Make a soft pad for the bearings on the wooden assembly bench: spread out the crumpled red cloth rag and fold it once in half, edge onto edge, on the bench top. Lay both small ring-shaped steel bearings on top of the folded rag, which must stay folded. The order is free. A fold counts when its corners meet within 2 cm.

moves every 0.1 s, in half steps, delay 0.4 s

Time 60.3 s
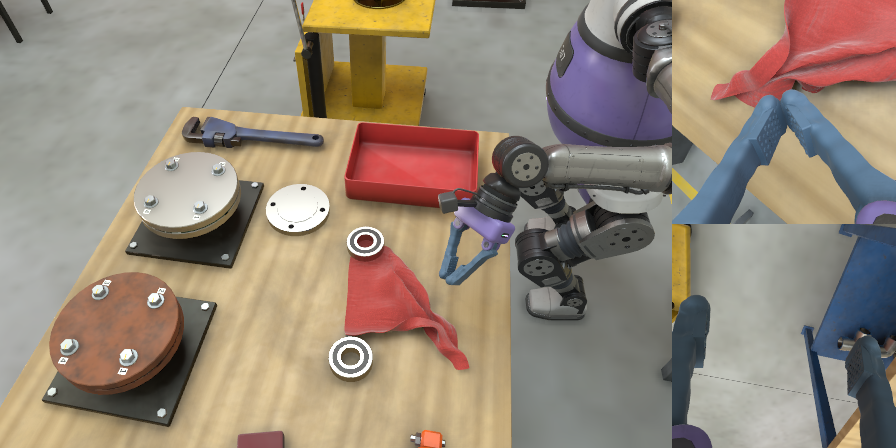C550 R563650559500600500480500402100e604608627 L532680370453575455447516583000e637643395

hold
L499500498
L490512498494504502500
L479524497487508503500
L471530493485510504500
L468530490487510503500
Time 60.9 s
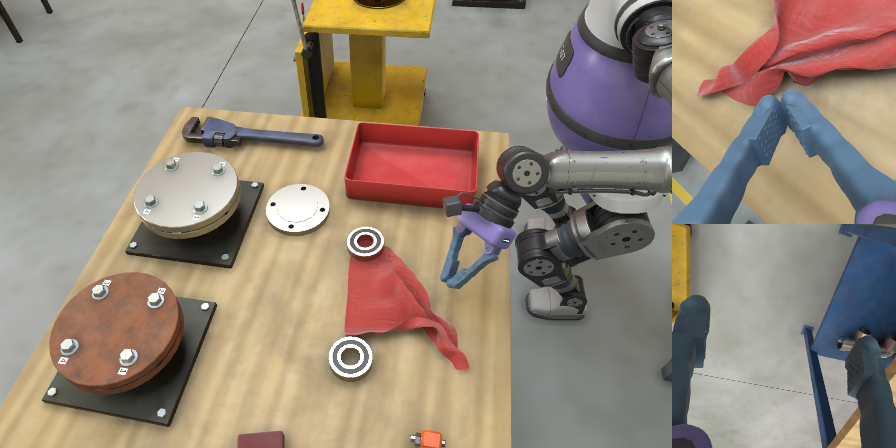C550 R563650559500600500480500402100e604608627 L533683371450573454447517583000e641642395

L469522487493506504500
L470516489
L474514490
L481516493
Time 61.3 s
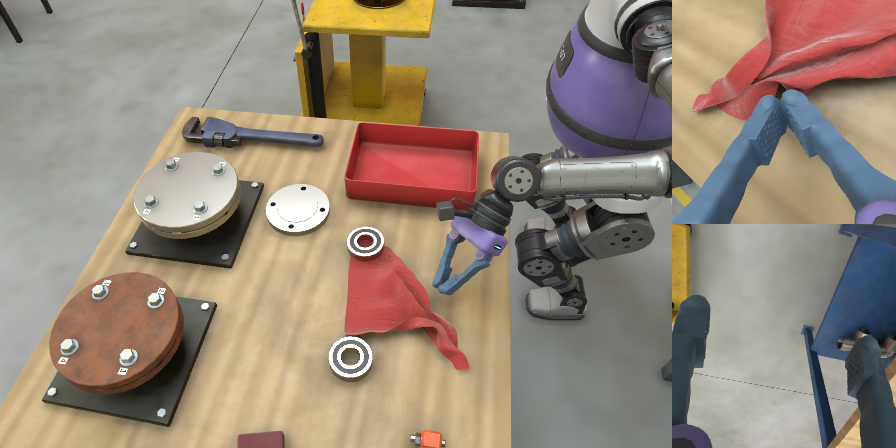C550 R563650559500600500480500402100e604608627 L529687370446569451451522584000e638642395

L491516495
L498514501
L512508511503500497500
L526508522505500493500
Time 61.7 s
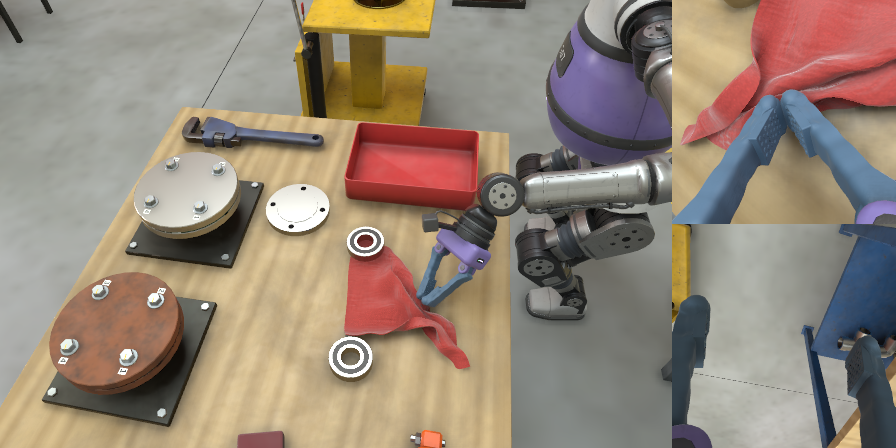C550 R563650559500600500480500402100e604608627 L522692368444566450453524585000e633645396

L538510531508500491500
L543510537510500490500
L543510540510500487500e526494497
L543510542511500485500e522498498
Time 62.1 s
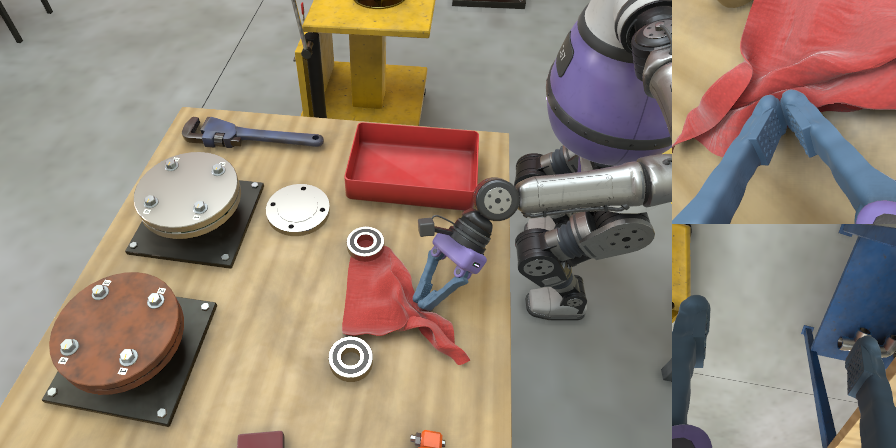C550 R563650559500600500480500402100e604608627 L522694368444567451453524585000e632645396

L543510545514500486500e524496498
L544510547514500486500
L544510550513502484500
L541506549513502484500
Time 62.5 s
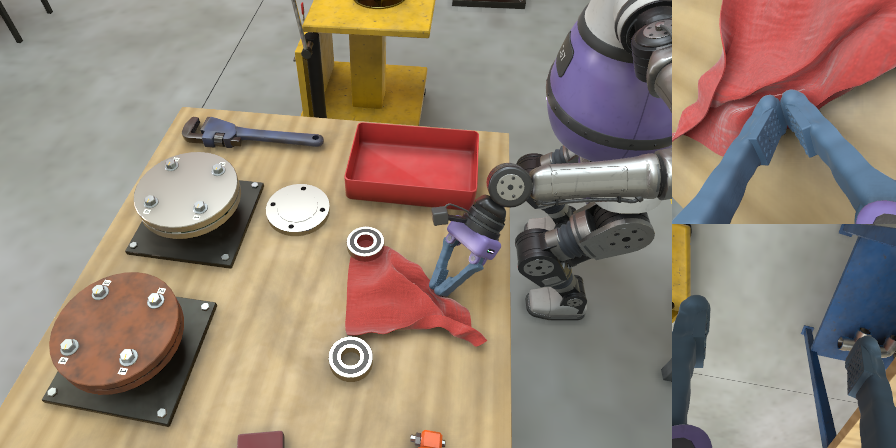C550 R563650559500600500480500402100e604608627 L530694376448573455455522586000e638643395

L533480540514500486500
L525446526511498488516
L507416512511496488500
L493402501514494489540
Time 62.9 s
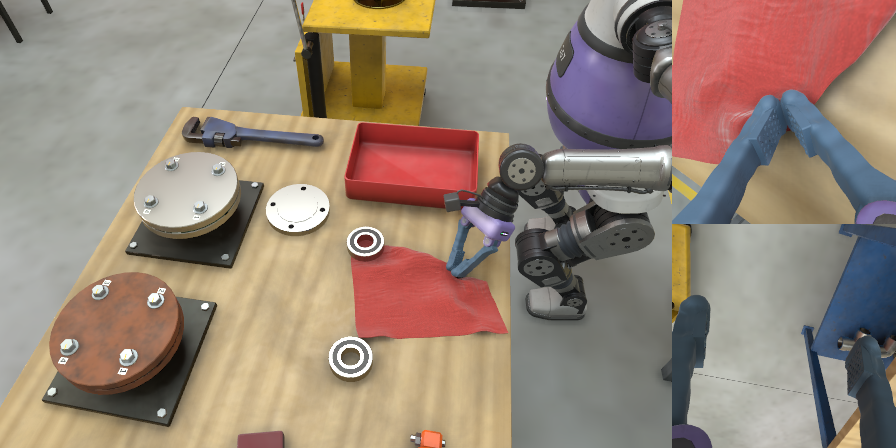C550 R563650559500600500480500402100e603608627 L539694386455581462457518588000e643641395

L480404491517492489500
L476414486515490490537
L478436489511492491500
L485456492508494494500
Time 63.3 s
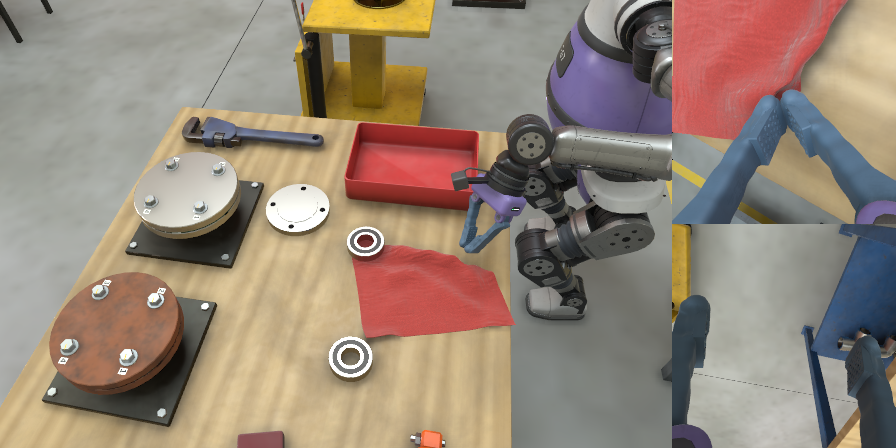C550 R563650559500600500480500402100e604608627 L544684392463588469457514589000e643641395

L492478494
hold
hold
L500510500499512496495
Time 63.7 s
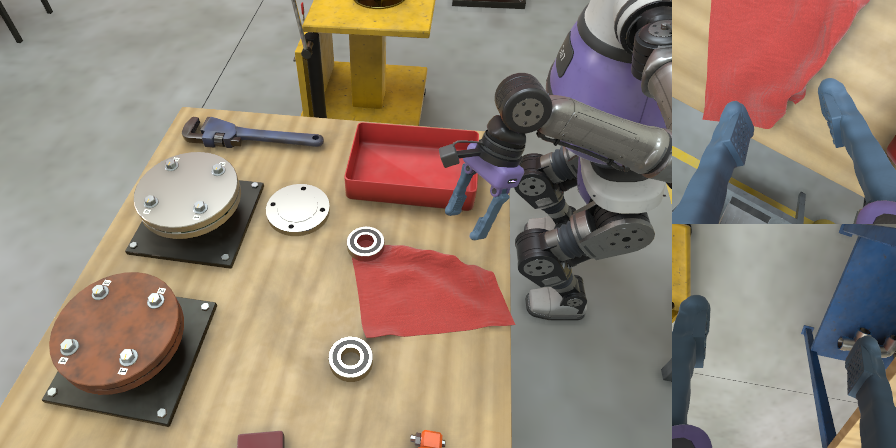C550 R563650559500600500480500402100e604608627 L540665390472593477453507588051e629645396

L502522499500528490487
L503532497499542486500
L505538496499552483479
L505542496500556482500
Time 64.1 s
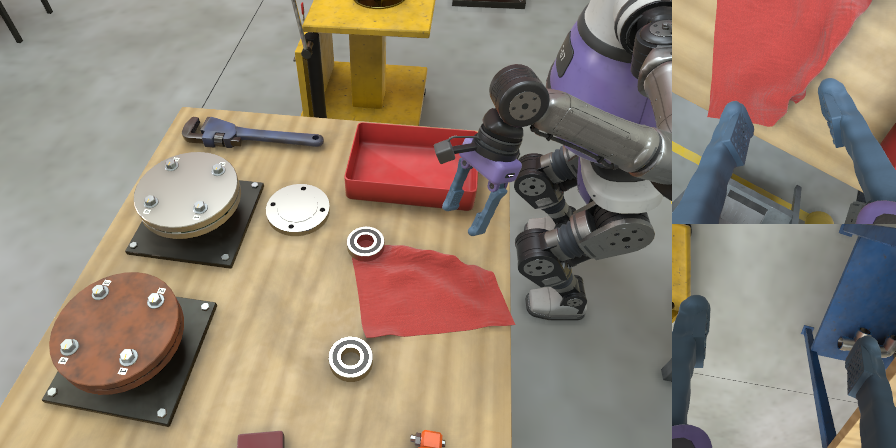C550 R563650559500600500480500402100e604608627 L539662389473594478452506587051e626645397

L503544497499558480492
L503542497497558481500
L505542496497558481492
L506548495497556481500
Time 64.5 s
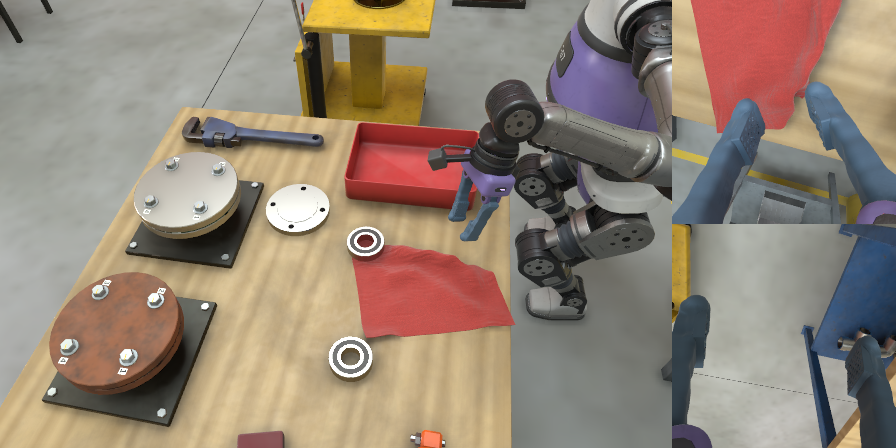C550 R563650559500600500480500402100e604608627 L539669388478596485480511597030e626645397

L505556496499552483500
L502560499501534489500
L502562499501514494500
L502552499
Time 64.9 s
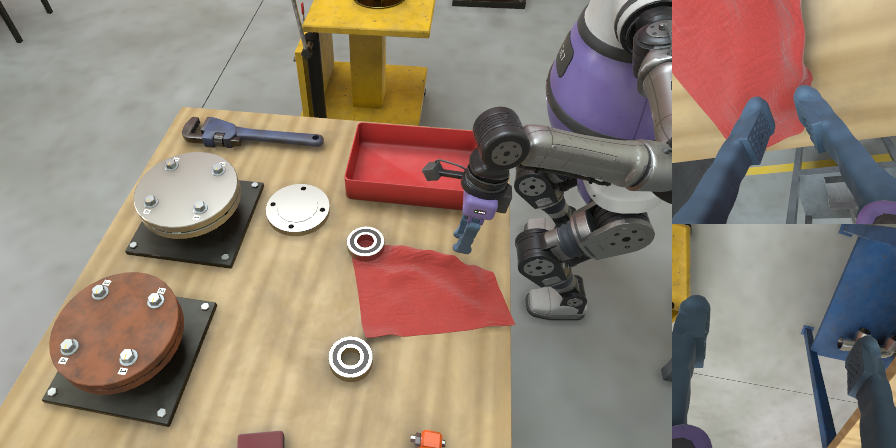C550 R563650559500600500480500402100e604608627 L540678388487599492526512596014e624646398

L499536498500500500513
L495516494504500499500
L494506489507500496526
L491508489506500495500
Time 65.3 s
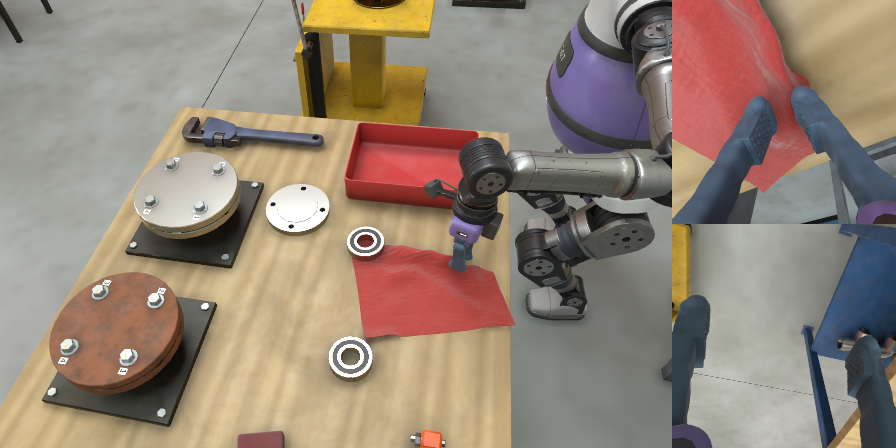C550 R563650559500600500480500402100e604608627 L541691387495600494551508586014e623648398

L493510488506500495516
L491510486
L491510486503500497517
L490510485
